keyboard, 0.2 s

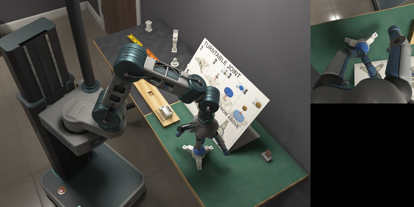R 184 1055 697, 0 100 0, 44 0 90, 0, tips 0 -9 155, 98 0 155, 0 9 155, -105 0 153. Base. Camera 1959, 0 76 65, 100 0 0

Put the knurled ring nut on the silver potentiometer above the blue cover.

> f4
